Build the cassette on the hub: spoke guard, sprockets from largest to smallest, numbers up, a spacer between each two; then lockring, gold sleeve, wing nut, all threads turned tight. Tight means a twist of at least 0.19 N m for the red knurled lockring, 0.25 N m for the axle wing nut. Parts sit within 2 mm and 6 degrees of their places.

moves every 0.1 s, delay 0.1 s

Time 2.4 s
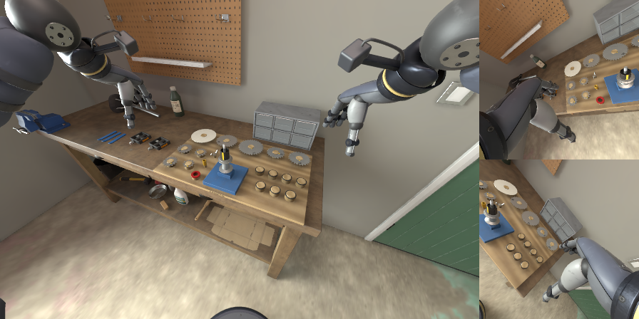C541 R556549332500600500505500600096t515488623i521606624m504606625r487607622l472604602e621534276 L430549361500600500495500400096t515512623i521394624m504394625r487393622l472396602e377544293

hold
Lm500502500
Li498500500m500519499r500511501l500502501
Li496500500m500544485r500542494l502524507
Li495500500m501555462r502563467l506554496
Lm502541456r503551448l507561468
Li498500500m502518469l504538454
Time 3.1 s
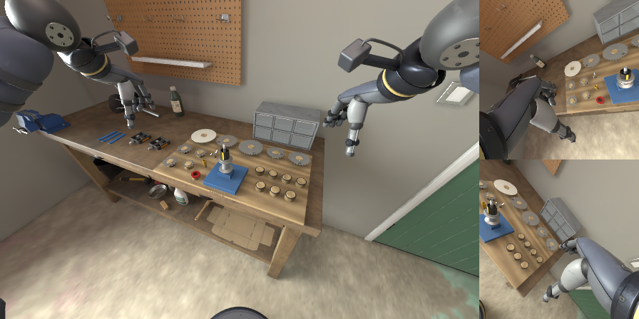C541 R556549332500600500505500600096t515488623i521606624m504606625r487607622l472604602e621534276 L430549361500600500495500400076t515512623i517395624m505447600r488449603l476437606e377544293

Lm501504487l502511463
Lm500501493l500500484
Lm500500495r500500495l501500494
Rm500498500
Ri498500500m500481499r500489501l500498501
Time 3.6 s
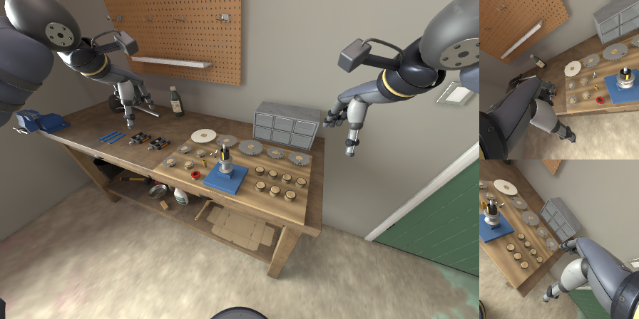C541 R556549332500600500505500600096t515488623i521606624m504606625r487607622l472604602e621534276 L430549361500600500495500400072t515512623i515395624m506456575r490460568l479461560e377544293

Ri496500500m500456485r500458494l502476507
Ri495500500m502445462r502437467l506446496
Rm502459456r503449447l507439468
Ri498500500m502482469r502476456l505461455
Rl501489465
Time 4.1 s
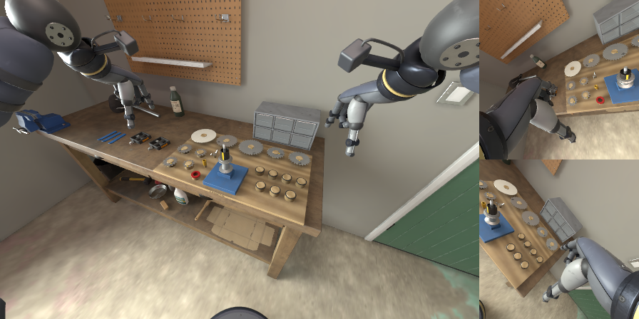C541 R556549332500600500505500600072t515488623i516604624m506546585r490540580l478541587e621534276 L430549361500600500495500400072t515512623i515394624m506456574r490460567l479461559e377544293

Rm500499493r500500496l500501483
Rr500500498
Rr500501496l501500497 B499500498
B496500492
Rr500500498 B492500483
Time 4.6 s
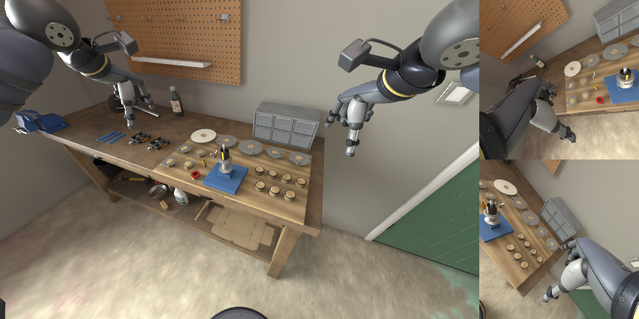C541 R556549332500600500505500600072t515488623i516605624m506544575r490540568l479539560e621534277 L430549361500600500495500400072t515512623i515394624m506456574r490460567l479461559e377543293

Rr500500499 B488500473
R502499497 L502499498 B484501465
L502499499 B480501457
B477501451
B474501445
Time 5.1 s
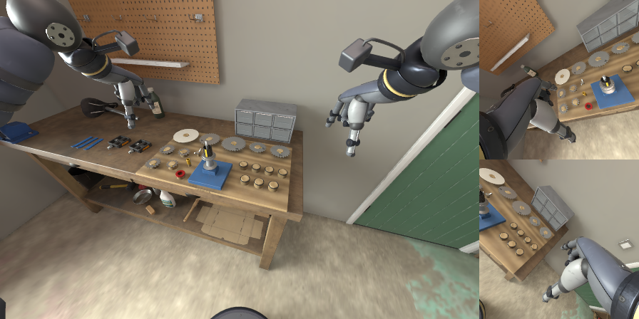C541 R556549332500600500505500600072t515488623i516605624m506544575r490540566l479539560e620534279 L431549361500600500495500400072t515512623i515394624m506456574r490460567l479461559e376544292

R500500499 L500499499 B471502439
L501499499 B468502433
B466502429
R501499498 B465502425
B463503421
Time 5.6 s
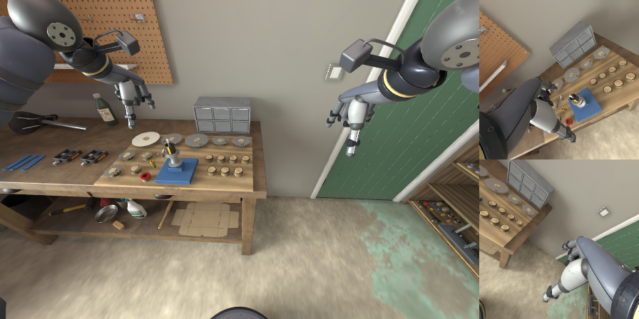C541 R556550332500600500505500600072t515488623i516605624m506544575r490540566l479539560e620534281 L431549361500600500495500400072t515512623i515394624m506456574r490460567l479461559e375543292

B462503419
B462503419
B462503419
B462503420
B462503422
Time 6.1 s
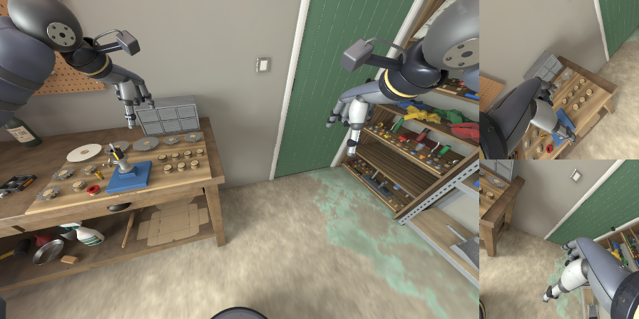C541 R556549332500600500505500600072t515488623i516605624m506544575r490540566l479539560e620534282 L431549361500600500495500400072t515512623i515394624m506456574r490460567l479461559e375543292

B464503424
B466503427
B467503431
B469502437
B473502443
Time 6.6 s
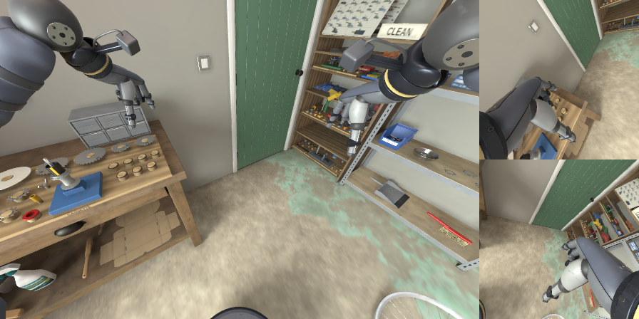C541 R556549332500600500505500600072t515488623i516605624m506544575r490540566l479539560e620534281 L431549361500600500495500400072t515512623i515394624m506456574r490460567l479461559e375543292

R498500500 B476502449
B479502456
L499501501 B482501464
R499500501 B486501471
R498500501 L498500500 B490501478
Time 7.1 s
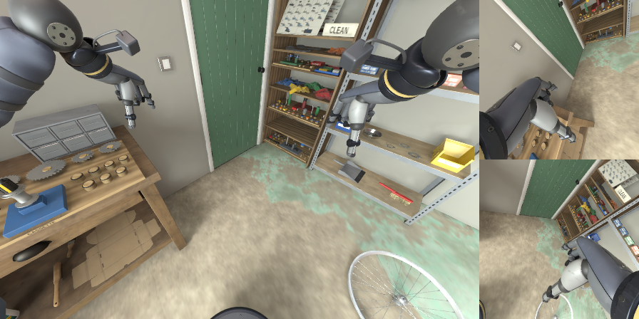C541 R556549332500600500505500600072t515488623i516605624m506543575r490540566l479539560e621534278 L431548361500600500495500400072t515512623i515394624m506456574r490460567l479461559e376543293

B494501486
R499500502 L498501501
R499500502 B500501501
B501501508
B500501515
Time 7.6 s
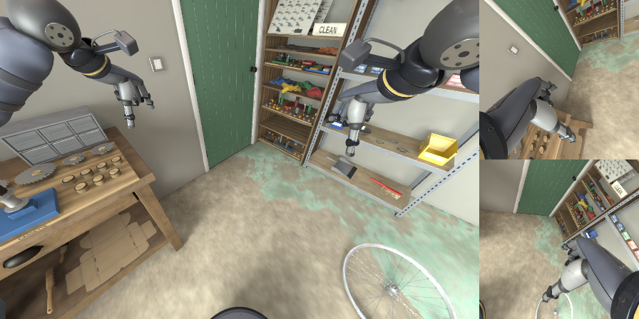C541 R556549332500600500505500600072t515488623i516605624m506543575r490540566l479539560e621534276 L430549361500600500495500400072t515512623i515394624m506456574r490460567l479461559e377544293

B500501521
L499499498 B500501528
R499500500 B500501534
B500501539
B500501545
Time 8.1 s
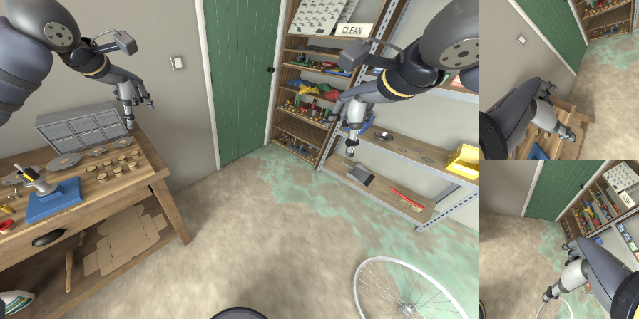C541 R556549332500600500505500600072t515488623i516605624m506543575r490540566l479539560e622534275 L430548361500600500495500400072t515512623i515394624m506456574r490460567l479461559e378544295

B500501550
L499500499 B500501555
B500501560
R499500500 B499501564
B499501568
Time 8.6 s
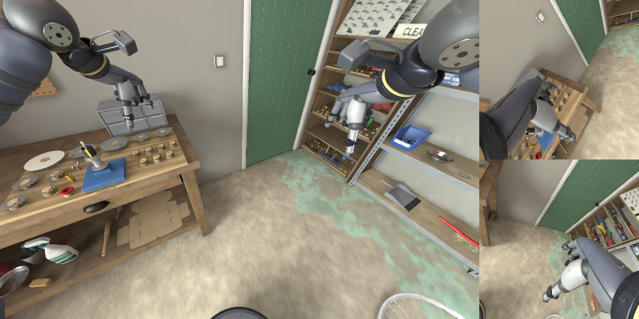C541 R555549332500600500505500600072t515488623i516605624m506543575r490540566l479539560e622534273 L430549361500600500495500400072t515512623i515394624m506456574r490460567l479461559e378544296

B499501572
R499499499 B499501575
B499501578
B500501580
R500500500 L499500499 B500501582
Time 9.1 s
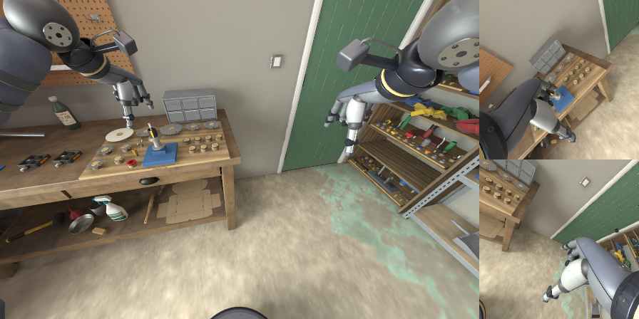C541 R555549332500600500505500600072t515488623i516605624m506543575r490540566l479539560e623534273 L430549361500600500495500400072t515512623i515394624m506456574r490460567l479461559e379544296

B499501583
B498501584
L500499499 B499501585
B499501585
B499501584
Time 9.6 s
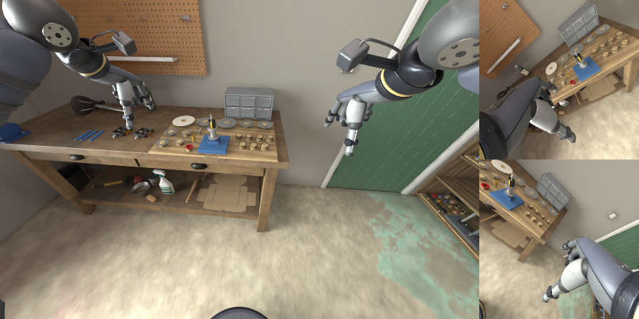C541 R555549333500600500505500600072t515488623i516605624m506543575r490540566l479539560e623534273 L430549361500600500495500400072t515512623i515394624m506456574r490460567l479461559e379544297

B499502584
B499502583
B499502580
B499502578
B499502576
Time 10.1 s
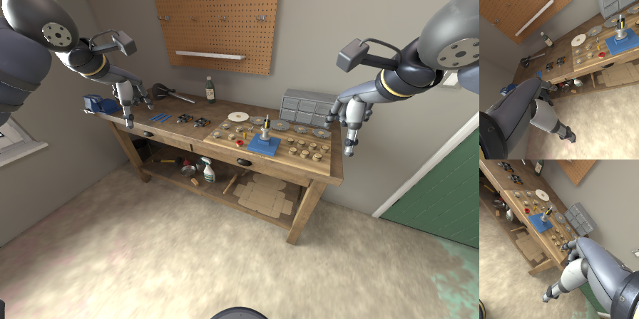C541 R555549333500600500505500600072t515488623i516605624m506543575r490540566l479539560e623534273 L430549361500600500495500400072t515512623i515394624m506456574r490460567l479461559e379544296

B499502573
B499502569
B499502565
B499502560
B499502556
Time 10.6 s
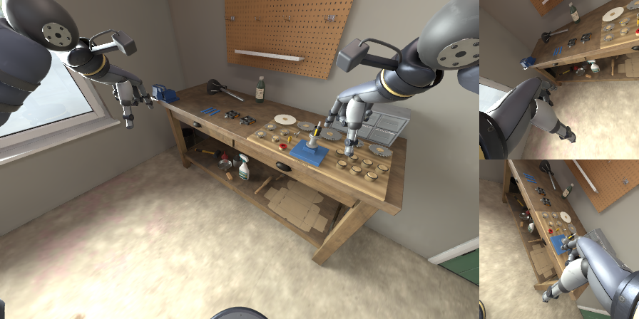C541 R555549333500600500505500600072t515488623i516605624m506543575r490540566l479539560e622534274 L430549361500600500495500400072t515512623i515394624m506456574r490460567l479461559e378544295

L501500500 B499502551
B500502546
L501500500 B500502541
R501500500 B499502534
B499502528
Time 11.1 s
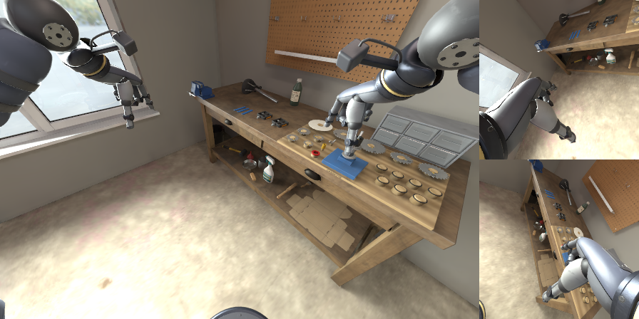C541 R555549333500600500505500600072t515488623i516605624m506543575r490540566l479539560e622534275 L430549361500600500495500400072t515512623i515394624m506456574r490460567l479461559e378544294

L502499499 B500502524
R501500499 B500502517
R501500500 L501500501 B499502510
hold
B503502497
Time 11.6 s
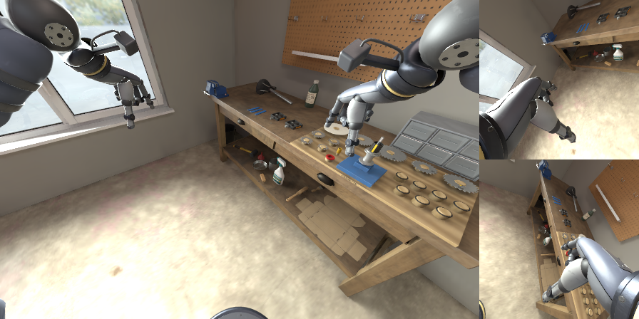C541 R556549332500600500505500600072t515488623i516605624m506543575r490540566l479539560e622534276 L430549361500600500495500400072t515512623i515394624m506456574r490460567l479461559e377544293

B510502489
B518502475
R500502504 L501502505 B527501460
R502502503 B536500447
B543498437
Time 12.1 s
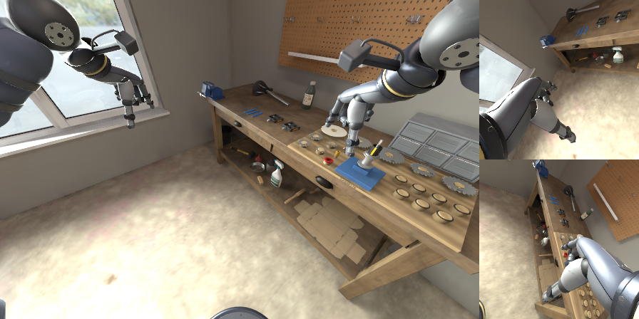C541 R556549332500600500505500600072t515488623i516605624m506543575r490540566l479539560e621534277 L431548361501600500495500400072t515512623i515394624m506456574r490460567l479461559e377544290

B549497430
L503500501 B556496426
B561495424
R501501502 B566494421
B569493419
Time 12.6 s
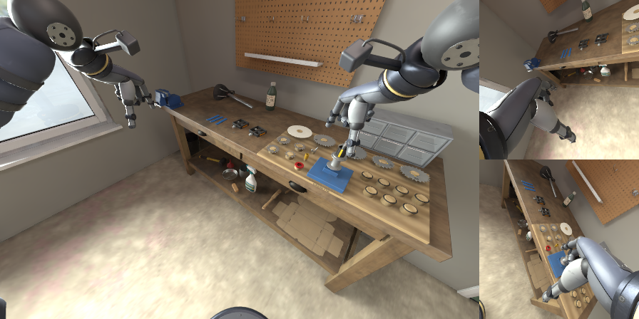C541 R556549332500600500505500600072t515488623i516605624m506543575r490540566l479539560e620534276 L431549361500600500495500400072t515512623i515394624m506456574r490460567l479461559e376544287

B571492420
B571492422
B571492426
B569492429
B567493434
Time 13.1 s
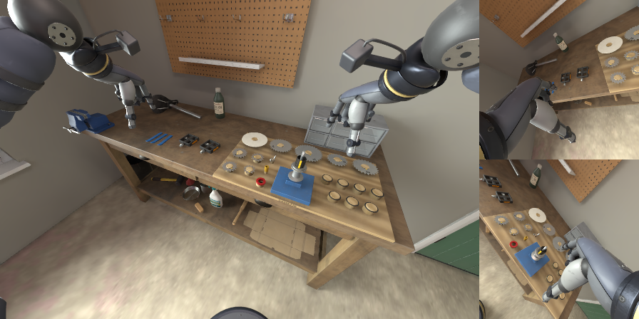C541 R556549332500600500505500600072t515488623i516605624m506543575r490540566l479539560e620534276 L431549361500600500495500400072t515512623i515394624m506456574r490460567l479461559e375544286

B563494440
B558494446
R500499498 L500499498 B553495451
B547496459
L499499497 B539496466
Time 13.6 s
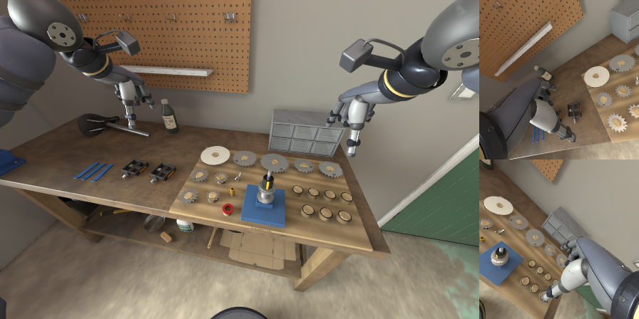C541 R556550332500600500505500600072t515488623i516605624m506543575r490540566l479539560e620534275 L431549361500600500495500400072t515512623i515394624m506456574r490460567l479461559e376543288

R499499498 B531497472
L499498497 B523497483
R499498497 L498498496 B514497493
B506498500
R497498497 L498499497
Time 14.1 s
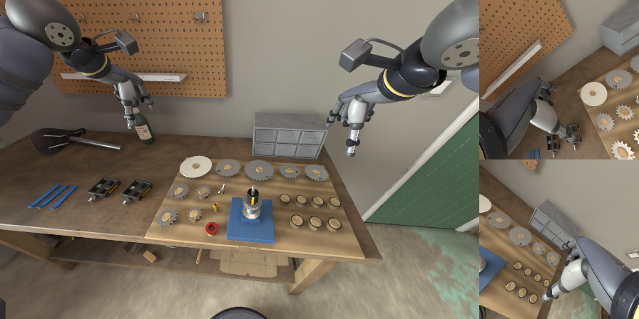C541 R556550332500600500505500600072t515488623i516605624m506543575r490540566l479539560e621534275 L430549361500600499495499400072t515512623i515394624m506456574r490460567l479461559e377543292

hold
hold
R502501501
hold
hold
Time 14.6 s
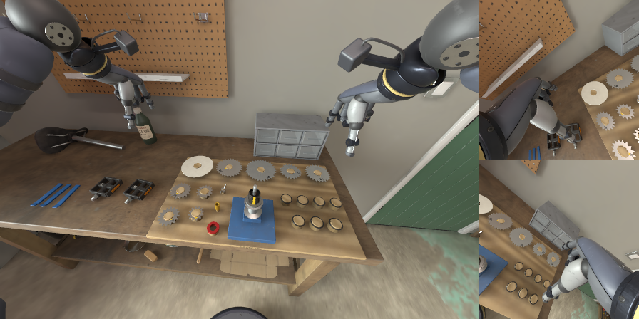C541 R556549332500600500505500600072t515488623i516605624m506543575r490540566l479539560e621534276 L430549361500600500495500400072t515512623i515394624m506456574r490460567l479461559e377544293

hold
hold
hold
R496503503t500503501i500497501 L501506504500501500500t500497501i500503501 B500500500
R489507507t500511501i500489501 L500513508500502499500t500489501i500511501
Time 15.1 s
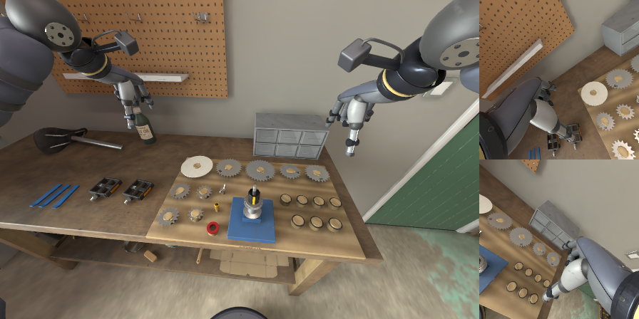C541 R555549332500600500505500600072t515488623i516605624m506543575r490540566l479539560e621534276 L431549361500600500495500400072t515512623i515395624m506456574r490460567l479461559e377544293

R479514513500500501500t500511501i500489501 L499524514500503499500t500489501i500511501
R471519518t500512500i500487497 L498533520501504498500t500488500i500513497
R464523523501499501500t500509496i500487488 L499541525501505498500t500491496i500513488
R459526526t500511490i500486483 L499547528501505498500t500489490i500514483
R458528527501500501500t501512483i501489486 L500550530501506498500t501488483i501511486
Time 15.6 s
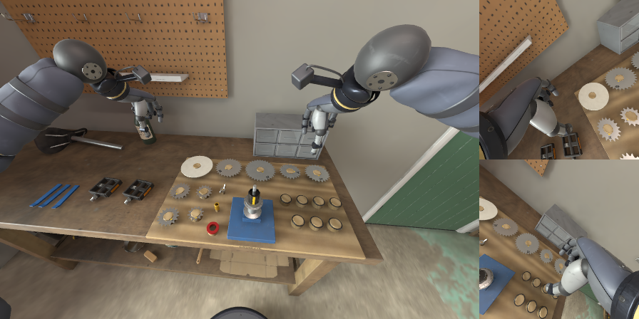C541 R541559342499600500505500600043t515505623i516583618m506543575r490540566l479539560e614535287 L431565371503600500487501401043t515495623i516417618m506456574r490460567l479461559e377551293

R458528527501500502500t500509486i501490493 L500550530500506497500t500491486i501510493e503518503
R458528526t501511491i501491498 L500549529501506497500t500489491i501509498
R458528526501500502500t501511497i501495500 L500548529501506497500t501489497i501505500
R457528526t500505500i500498500 L500548527501506498500t500495500i500502500
R458528527501499502500t500506498i501492497m500500498r500501498l500500498 L500547525501505498500t500494498i501508497m500500498r500499498l500499499
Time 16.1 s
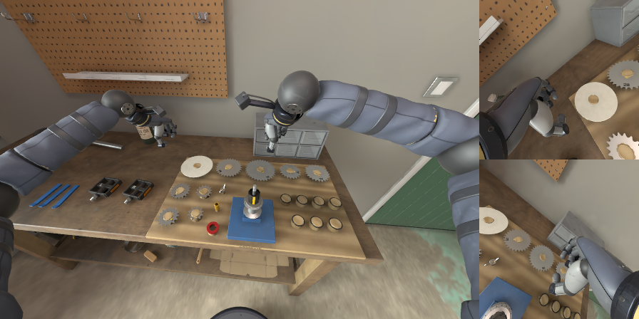C541 R518574357496600501505499600019t517523607i517570607m506543575r490540566l479539560e597540303 L431592387508600500476502403019t517477607i517430607m506456574r490460567l479461559e380561297

R458527527t500500499i500498500m500500499r500501500l500500499 L500541520501504498500t500500499i500502500m500501500r500499500l500500501
R458527527501500502500t501501500i500500501l500500501 L501532514501503499500t501499500i500500501m500500501l500500501
R458527526502500502500t500503500i500497500r500499500l501500500 L501521508t501497500i500503500m500500501r500500499l500501500
R458527526t501511497i502490496m500500497r500500497l500500498 L500512503t501489497i502510496m500500497r500500497l500500497
R458527526501500502500t500500501i500501500m500500501r500499500l501500500 L500506500t500500501i500498500m500500501r500501500l500499500
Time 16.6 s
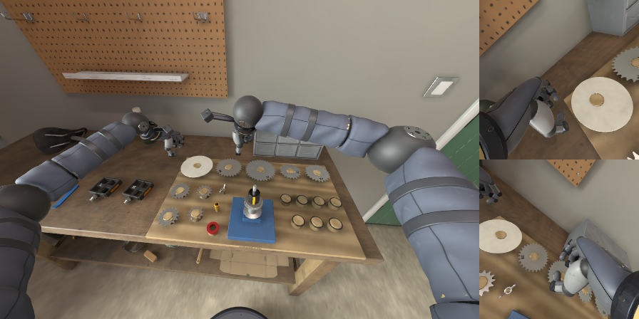C541 R495589372493600502504499600013t517526606i518566607m506543573r490540566l479539559e575547314 L431610395510600500470503405013t517474606i518435607m506456574r490459566l479461559e385569300

R458528527501500502500t500497501r500500501l500500501 Lt500503501m500500501r500500501l500500501
R461528526
R465528523502500501500i499503501 Li499498501l500500501
R472525518 L500499500
R480521513501500501500
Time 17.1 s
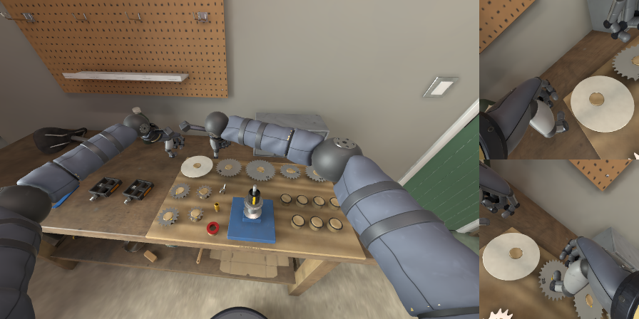C541 R474605386492600502503498600015t517526606i517568608m506543574r490540566l479539560e549555317 L432611395510600500471503404015t517474606i517431608m506457574r490460566l479461560e386570300

R490516508501500501500
R497510504
R500505501
hold
hold
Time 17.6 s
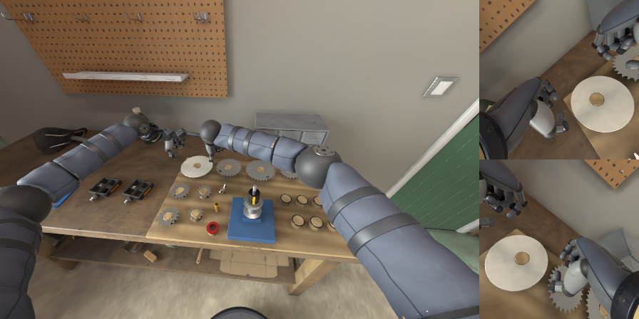C541 R470611389491600503503497600015t517526606i517569608m506543574r490540566l479539560e540559316 L431611396510600500471503404015t517474606i517431608m506457574r490460566l479461560e385570300

hold
hold
R500503500 L500504499500501499500
R500507500500500501500 L500508499
R500512500 L499512499
R501515500 L500515499
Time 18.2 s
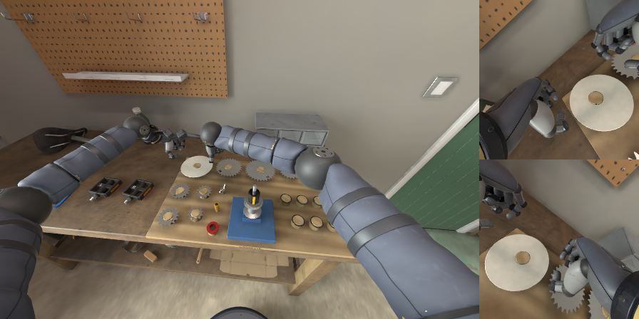C541 R470613389490599503503497600015t517526606i517569608m506543574r490540566l479539560e541560316 L431613395510599500470503405015t517474606i517431608m506457574r490460566l479461560e385571300

R500520500 L501520500e501504499
R500523500 L501522500
R500522500 L500522500
R500520500 L500521500
R500515499 L500517500
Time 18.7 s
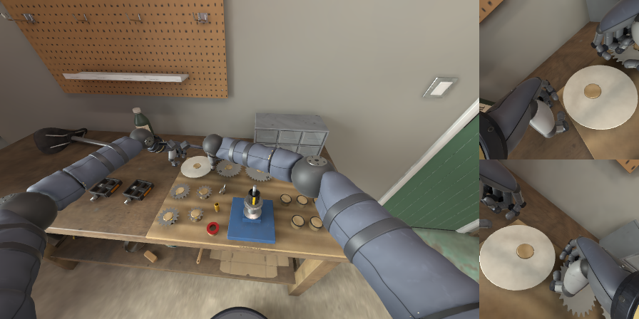C541 R470625389490599503503497600015t517526606i517569608m506543574r490540566l479539560e539566315 L431625395510599500470503405015t517474606i517431608m506457574r490460566l479461560e386575299

R500512499 L500514499
R500509500 L500510500
R500508500 L501508500
hold
hold
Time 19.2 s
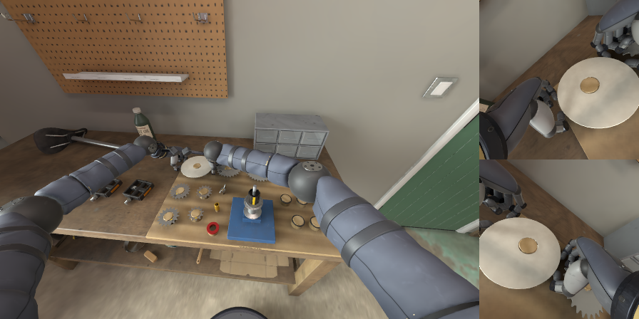C541 R470631389490599503503497600015t517526606i517569608m506543574r490540566l479539560e538569315 L432631395510599500470503405015t517474606i517431608m506457574r490460566l479461560e387578299

R498500500500500501500 L502499499500500499500
R496500500500500503500 L503499499499500497500
R495500499500500504500 L504500498499500496500
R496500500500500504500 L505500498499500496500
R496499500501500504500 L505500499499500497500
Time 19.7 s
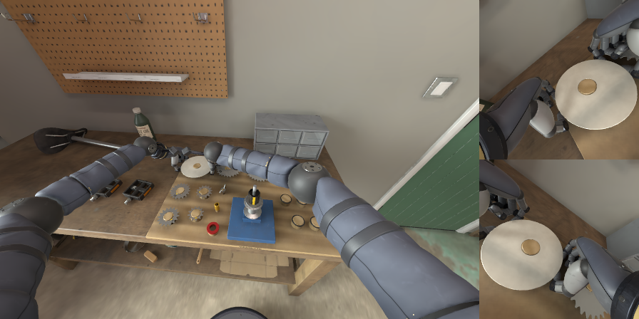C541 R468631389486599503503497600015t517526606i517569608m506543574r490540566l479539560e538570314 L433631394515599499470503405015t517474606i517431608m506457574r490460566l479461560e387578299

R496499500501500503500 L505500499499500497500
R496500500500500502500 L504500499499500498500
L502499499
R499497499 L501496499500500499500
R500495499 L500494499
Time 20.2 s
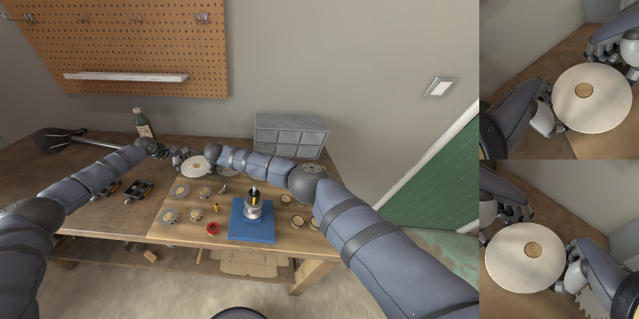C541 R466631389482598504504497600016t517526606i517569608m506543574r490540566l479539560e538571314 L435631394518598497470503405015t517474606i517431608m506457574r490460566l479461560e388579299

R500494500 L500493500
R500494500 L501493500
R500496500
L500498500
hold
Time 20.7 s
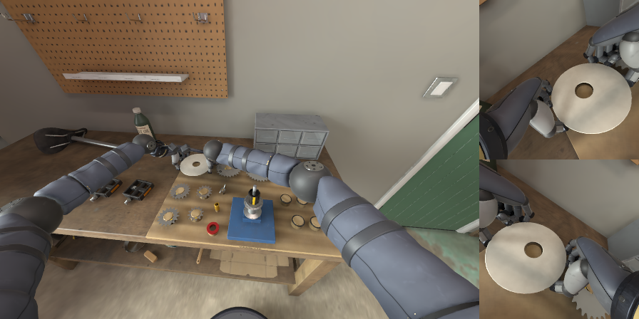C541 R466628389482598504504497600016t517525606i517569608m506543574r490540566l479539560e539569315 L435628394519598497470503405015t517474606i517431608m506457574r490460566l479461560e387578299

hold
hold
R503496496 L503496496
R507492492 L507492492
R514486487 L513486486
R519481481 L519481481
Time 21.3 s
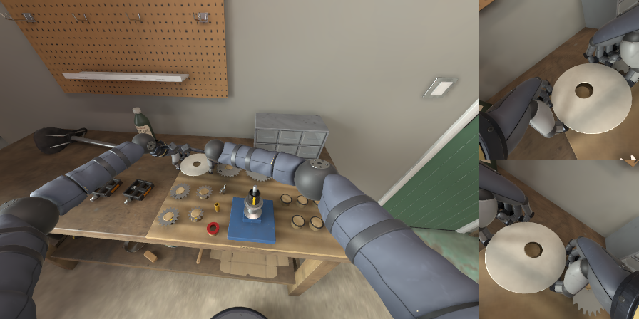C541 R468626387482598504504497600016t517525606i517569608m506543574r490540566l479539560e542568315 L437626392519598498470503405015t517474606i517431608m506457574r490460566l479461560e386577298

R523476476 L523476476
R526473473e542490501 L526473473
R528472472e542488499 L526472471e492488496
R528472471 L527472471e494488498
R527471471 L527472471
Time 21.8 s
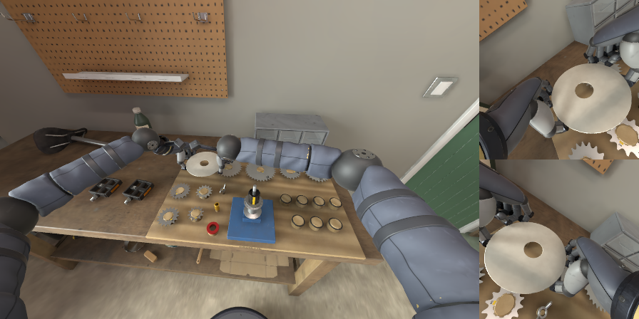C541 R481612373482598505504496600016t517525606i517569608m506543574r490540566l479539560e563562316 L450612378519598498470504405015t517474606i517431608m506457574r490460566l479461560e381573295

R527471472499499500500 L527471472
R527471472 L526471472
R527470472499500500500 L526470472
R526469473 L525470473
R525469474 L525469474
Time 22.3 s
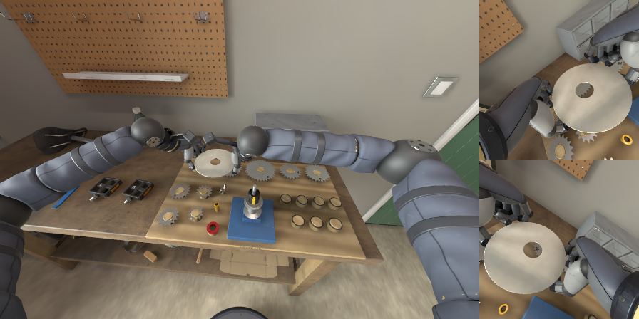C541 R495596357481598505503496600016t517525606i517569608m506543574r490540566l479539560e581553312 L464596362519598498470504405015t517474606i517431608m506457574r490460566l479461560e381568296

R525472474 L525471474
R525476474 L524476474
R524482475 L524483475e511489512
R524489475 L524489475
R524495475 L524495475
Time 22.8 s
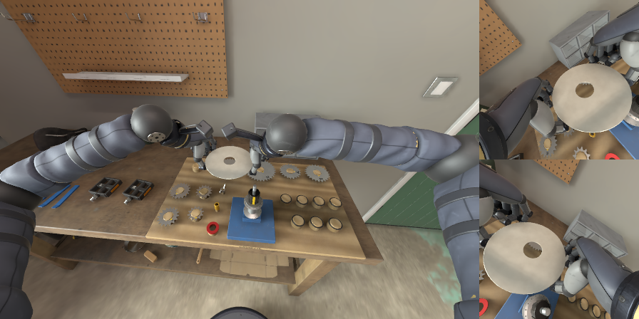C541 R508584343481598504503496600016t517525606i517569608m506543574r490540566l479539560e595546305 L477583348519598498470504405015t517474606i517431608m506457574r490460566l479461560e385562302

R524498475 L524499475
R524500475 L524500475
R523500476 L523500475
R520501479 L520501479
R516503483 L516503483
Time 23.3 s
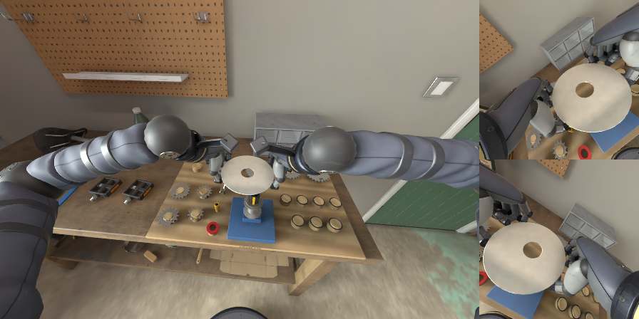C541 R521583330481598504503496600016t517525606i517569608m506543574r490540566l479539560e608546295 L489583334519598498470504405015t517474606i517431608m506457574r490460566l479461560e394561309

R510508489 L510508489
R505512494 L505512494
R502517498 L502516498
R500519500 L500519499
R500519500 L500519500
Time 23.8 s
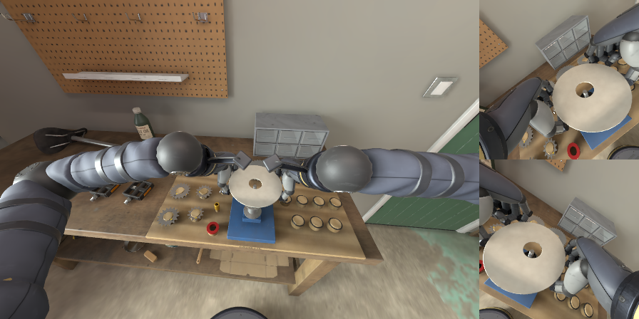C541 R525589325482598504503497600016t517525606i517569608m506543574r490540566l479539560e614549290 L493589330519598497470503405015t517474606i517431608m506457574r490460566l479461560e399564311

R500516500 L500516500e497506497
R500511500 L500512500
R500507499 L500507500
hold
R500501500
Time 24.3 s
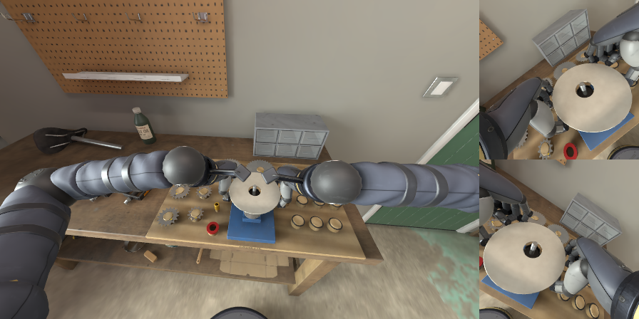C541 R525596325482598504503497600016t517525606i517569608m506543574r490540566l479539560e614553290 L493595330519598497470503405015t517474606i517431608m506457574r490460566l479461560e397567310

hold
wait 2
R500501501 L500502500
R500503501 L500503501
R500503501 L500504501
R500503501 L500504501
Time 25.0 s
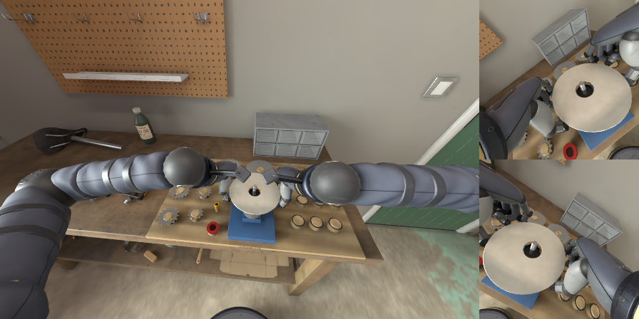C541 R525597325482598504503497600016t517525606i517569608m506543574r490540566l479539560e614554290 L493596330519598497470503405015t517474606i517431608m506457574r490460566l479461560e397568310

R500505500 L500505500
R500506499 L500505500
R500504499 L500504499
hold
hold
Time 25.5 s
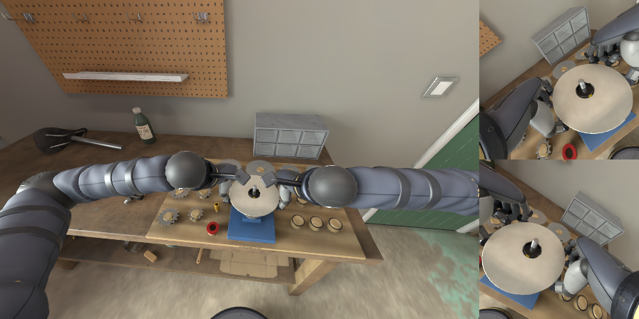C541 R525599325482598504503497600016t517525606i517569608m506543574r490540566l479539560e614555290 L493599330519598497470503405015t517474606i517431608m506457574r490460566l479461560e397569309

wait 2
R500502500 L500502500
R500505500 L500504500
R500508500 L499507500
R500510500 L499510500
R500511500 L500511500
